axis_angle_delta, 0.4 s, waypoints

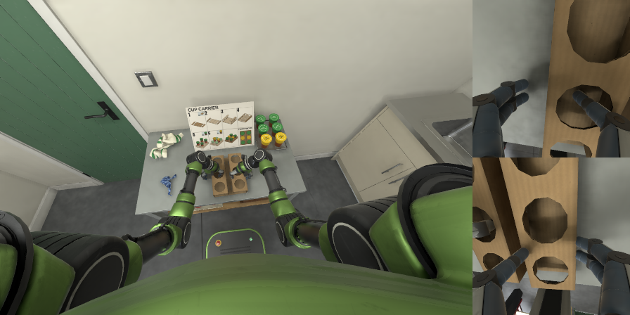R 469 -67 834, -1 20 -98, 5 -98 -20, 70, tips 0 -44 144, 12 43 145, -12 43 145. L 504 99 802, 0 9 -100, 4 -100 -9, 68, tips 0 42 144, 12 -43 145, -12 -42 145. Base. Head -6 60. Camera 97 -8 1716, 50 -5 -87, -10 -99 0

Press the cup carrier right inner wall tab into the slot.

right position: 0.0 0.5 -0.2; rotation: -1.00 0.01 -0.01 3.7; gripper: 5.5; thumb: 0.0 2.6 -0.5; index: 0.0 -2.3 -0.3; middle: 0.0 -2.0 -0.2
left position: -0.1 0.2 -1.0; rotation: 1.00 0.04 0.06 1.8; gripper: 7.5; thumb: 0.0 0.7 0.1; index: 0.0 0.0 0.0; middle: 0.0 0.0 0.0
base: 0.0 0.0 0.0
head: -0.9 -0.9
